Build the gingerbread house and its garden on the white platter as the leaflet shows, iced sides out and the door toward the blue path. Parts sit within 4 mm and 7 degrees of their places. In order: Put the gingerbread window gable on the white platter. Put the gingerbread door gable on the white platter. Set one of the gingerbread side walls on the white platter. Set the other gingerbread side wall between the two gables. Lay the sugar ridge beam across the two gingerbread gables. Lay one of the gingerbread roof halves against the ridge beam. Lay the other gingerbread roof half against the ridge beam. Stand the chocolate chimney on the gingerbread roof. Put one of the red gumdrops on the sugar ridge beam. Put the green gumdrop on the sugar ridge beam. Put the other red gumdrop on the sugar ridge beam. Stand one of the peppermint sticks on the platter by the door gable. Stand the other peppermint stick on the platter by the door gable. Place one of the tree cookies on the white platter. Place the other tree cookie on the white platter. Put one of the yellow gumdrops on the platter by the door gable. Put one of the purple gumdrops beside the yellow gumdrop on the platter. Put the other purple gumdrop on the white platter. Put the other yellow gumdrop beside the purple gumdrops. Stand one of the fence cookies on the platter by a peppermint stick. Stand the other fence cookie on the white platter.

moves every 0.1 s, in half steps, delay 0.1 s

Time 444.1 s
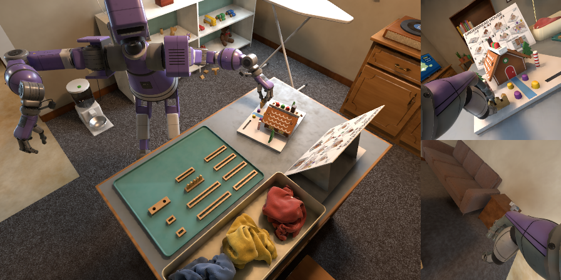C549 R327705418500600500458500409033t515522625i524571626m506571625r490540566e292663502 L573738524506597479421518558003t515463624i523445625m505446626r490457556e485705581

L502502498503500507500
L504504499503500509500
L504504499505500509500
L504504499505500509500
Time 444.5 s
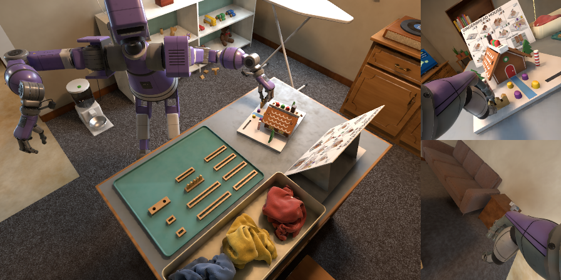C549 R327705418500600500458500409033t515522625i524571626m506571625r490540566e292663502 L573738524500598481420512559003t515463624i523445625m505446626r490457556e488703581

L504504499503500507500
L504504499503500505500
L502504498503500505500t500485495
L502504500
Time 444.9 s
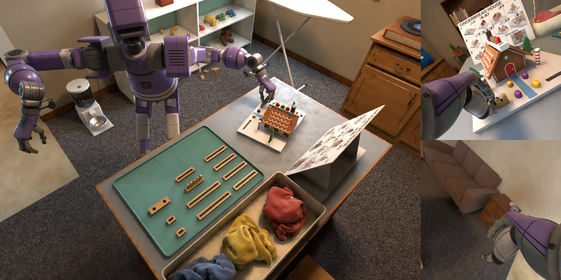C549 R327705418500600500458500409033t515522625i524571626m506571625r490540566e292663502 L574739524496599484419507559003t515463624i523445625m505446626r490457556e492702581

L502504500
L502504500
hold
L500502500
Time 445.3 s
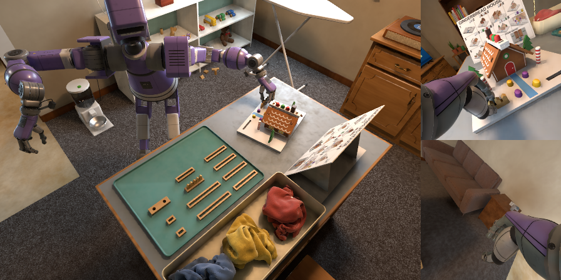C549 R327705418500600500458500409033t515522625i524571626m506571625r490540566e292663502 L574740524495599484419506559003t514464624i523446625m505446626r490457556e493702580

hold
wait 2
L500502500
L500504500
hold
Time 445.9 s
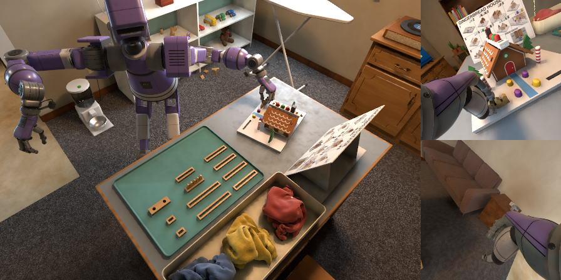C549 R327705418500600500458500409033t515522625i524571626m506571625r490540566e292663502 L574741524495599484419506559003t514464624i523446625m505446626r490457556e492702580

Lt500488496i499506498m500506497
Lt500496499i500502499m500502499
Lt500501500i500499500m500499500
Lt500501500i500499500m500499500
Lt500502500i500498500m500498500
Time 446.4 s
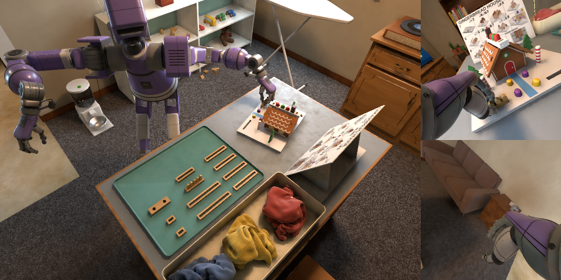C549 R327705418500600500458500409033t515522625i524571626m506571625r490540566e292663502 L574741524495599484419506559006t515465625i523444625m506445626r490457556e492702580

Lt500502500i500498500m500498500
Lt500505500i500494500m500493500r500501502
Lt500506500i500493500m500492500r500501505
Lt500504500i500494500r500501505
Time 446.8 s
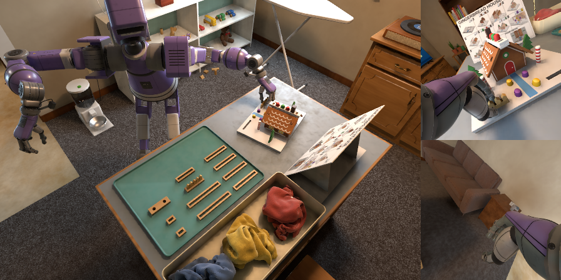C549 R327705418500600500458500409033t515522625i524571626m506571625r490540566e292663502 L574741524495599484419506559014t514469625i523440625m506440626r490458557e492702580

Lr500501506
Lm501499499r500501505
Lt501500500r500501504
hold
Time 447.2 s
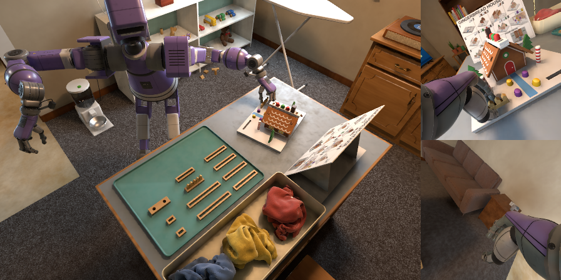C549 R327705418500600500458500409033t515522625i524571626m506571625r490540566e292663502 L574741524495599484419506559021t514472625i523436625m506436625r490459564e492702580

Lr500500501
Lr500500501
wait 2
L500490500
L500476498
L495456493
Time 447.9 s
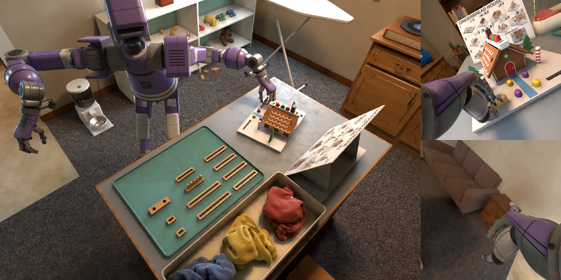C549 R327705418500600500458500409033t515522625i524571626m506571625r490540566e292663502 L574739524495599484419506559021t515472625i523436625m507435625r490460566e492702580

L483444483
L462452461498504502500
L443466438498506502500
L438484423498506502500
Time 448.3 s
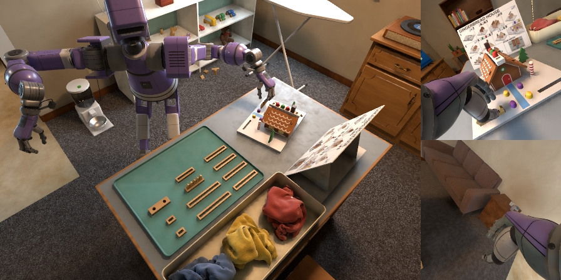C549 R327705418500600500458500409033t515522625i524571626m506571625r490540566e292663502 L569729518495598483420506560021t515472625i523436625m507435625r490460566e493698582

L442498418498506502500
L445504414497506504500
L443504412497506504500e522524477
L445504414497506504500
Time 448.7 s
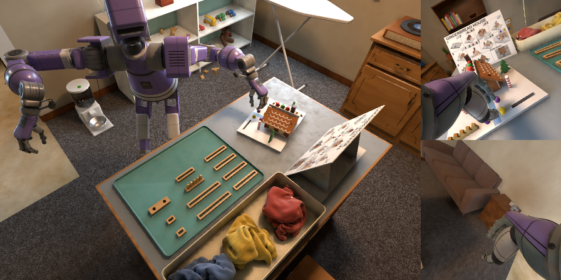C549 R327705418500600500458500409033t515522625i524571626m506571625r490540566e292663502 L556729500492598482423505563021t515472625i523436625m507435625r490460566e494699581

L449506415498508502500
L453508413498508502500
L456506410498506502500i501499500m500499500
L462500409498504502500
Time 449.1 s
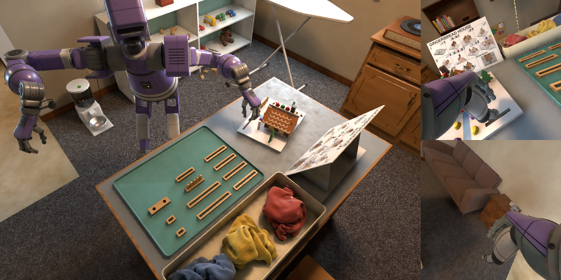C549 R327705418500600500458500409033t515522625i524571626m506571625r490540566e292663502 L545730482490598481426505567021t515472625i523436625m507435625r490460566e501704574

L465496403497506504500t500501500i500499500
L466498399497506504500
L465500403498506502500i500499500m500499500
L465500403
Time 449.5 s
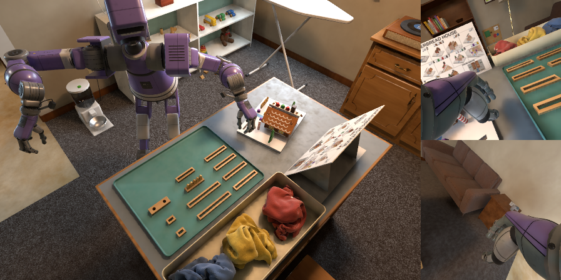C549 R327705418500600500458500409033t515522625i524571626m506571625r490540566e292663502 L539730464488597481428505569023t515472625i524435625m507434625r490460566e514708561

L463500403498504502500
L459500406498506502500
L456498412498506502500
L447494416498504502500
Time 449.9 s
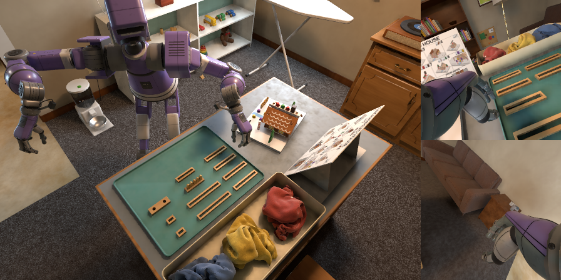C549 R327705418500600500458500409033t515522625i524571626m506571625r490540566e292663502 L529730441486597480431505572024t515472625i524434625m507434625r490460566e527707543

L440494421498504502500t500501500i500499500
L431494426
L428494430498502502500
L423494435498502502500
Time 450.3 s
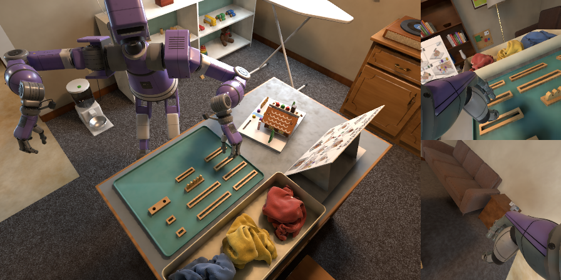C549 R327705418500600500458500409033t515522625i524571626m506571625r490540566e292663502 L516729424485597480432505574025t515473625i524433625m507434625r490460566e535702523

L421494437e482522402
L419496438
L413500437
L420506442498502502500
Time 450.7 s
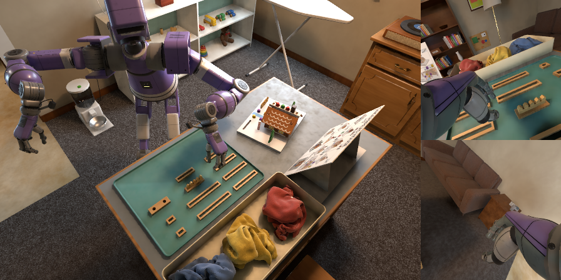C549 R327705418500600500458500409033t515522625i524571626m506571625r490540566e292662502 L500728411485597479433505574025t515473625i524433625m507434625r490460566e532704502

L429512450
L443516462500502500500
L454514470
L469512479
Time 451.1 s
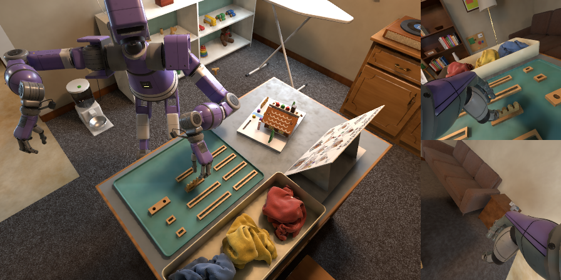C549 R327705418500600500458500409033t515522625i524571626m506571625r490540566e292662502 L486730401484597479434505575025t515473625i524433625m507434625r490460566e520713487

L484508487
L493504495
hold
hold
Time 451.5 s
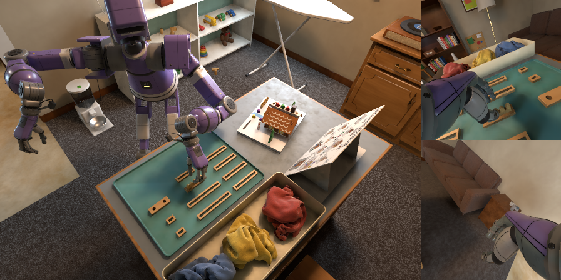C549 R327705418500600500458500409033t515522625i524571626m506571625r490540566e292662502 L482732398484597479434505575025t515473625i524433625m507434625r490460566e516715483

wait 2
L502504500
L502508500
L500514500
L500520500
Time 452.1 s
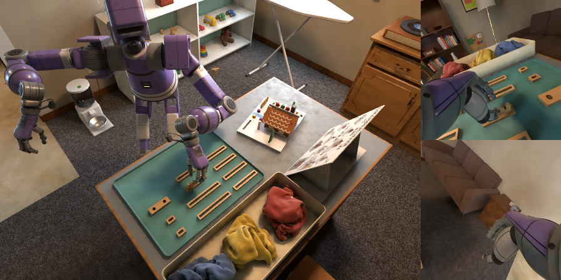C549 R327705418500600500458500409033t515522625i524571626m506571625r490540566e292662502 L482733398484596479434505575025t515473625i524433625m507434625r490460566e516715484

L500522500
L500522500498500502500
L500522500
L500522500
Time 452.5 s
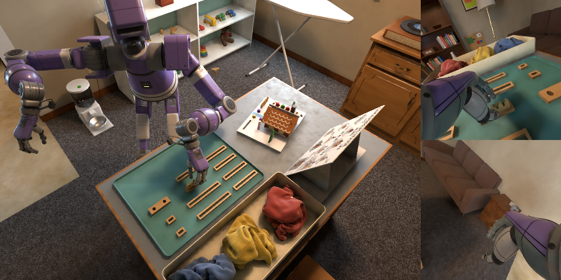C549 R327705418500600500458500409033t515522625i524571626m506571625r490540566e292662502 L482738398483596479434505575025t515473625i524433625m507434625r490460566e516717485

L500518500
L500516502
L500512500e504498501
L498506500
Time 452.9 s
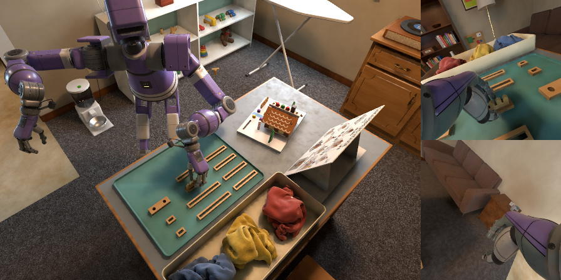C549 R327705418500600500458500409033t515522625i524571626m506571625r490540566e292662502 L482742399483596478434505575025t515473625i524433625m507434625r490460566e516718487

L500502498
hold
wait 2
Lt500494500i500505500m500505500
hold
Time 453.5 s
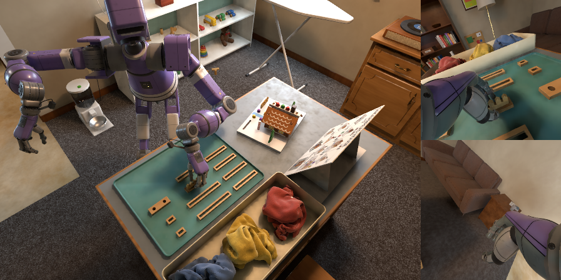C549 R327705418500600500458500409033t515522625i524571626m506571625r490540566e292663502 L482742398483596478434505575025t515473625i524433625m507434625r490460566e516718487

Lt500494500i500505500
Lt500494500i500506500m500505500
Lt500495500i500505500m500505500
Lt500495500i500506500m500505500
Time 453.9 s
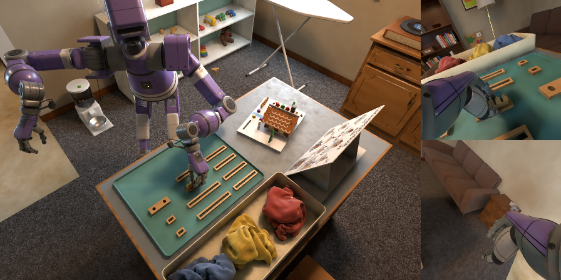C549 R327705418500600500458500409033t515522625i524571626m506571625r490540566e292663502 L482742398483596478434505575010t515465625i524440626m507440625r490460566e516718487

Lt500499500i500506500m499500500
Lt500499499i500506500
Lt500494498i499502499m500503499
Lt501487496i498504498m500506498r500500498
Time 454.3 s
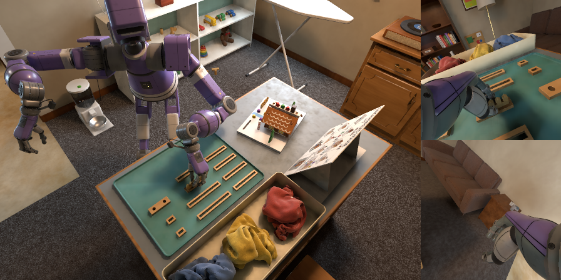C549 R327705418500600500458500409033t515522625i524571626m506571625r490540566e292663502 L482742398483596478434506575008t515465625i525445626m506440626r490460566e516718487

Lt502482495i498506497m500509497r500500497
Lt502481494i498508497m499510496
Li498510496r500500497
L498496500t501484494r500500497
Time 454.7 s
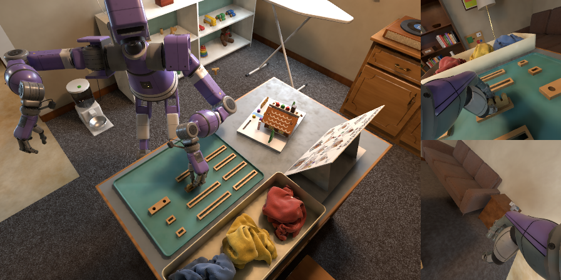C549 R327705418500600500458500409033t515522625i524571626m506571625r490540566e292663502 L482742398483596478434506575004t515462625i524444626m506441626r490460563e516718487

L498490500
L502474502r500500497
L508456503
L523450510
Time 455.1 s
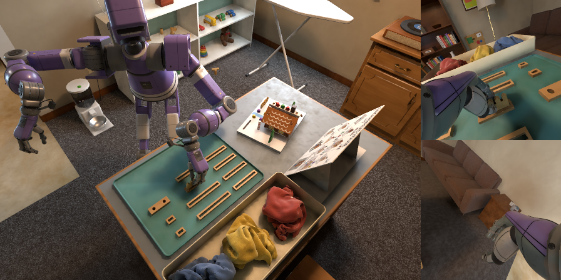C549 R327705418500600500458500409033t515522625i524571626m506571625r490540566e292663502 L482738399483596478434505575003t515462624i524444626m506444625r490460560e517717486

L541450521500498500500m500506497r500499498
L559464534498496502500
L572480544495494503500
L579494549495494503500t502484494r500499499e561456583
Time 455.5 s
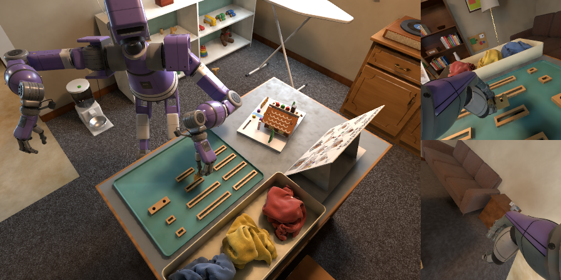C549 R327705418500600500458500409033t515522625i524571626m506571625r490540566e292663502 L492729404483596477432506573003t515462624i524444626m506443625r490459557e523712490

L583498548495494503500
L584496546495494503500
L578494543497494504500r499499499
L573496546497494504500e517472582
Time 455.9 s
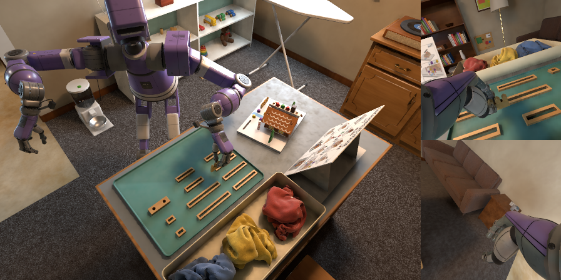C549 R327705418500600500458500409033t515522625i524571626m506571625r490540566e292663502 L509728414482594472429507570003t515462624i524444626m506443625r490458557e535702508

L571498552495494503500
L567498560496492501500
L564498565496492499500
L557500572498492500500
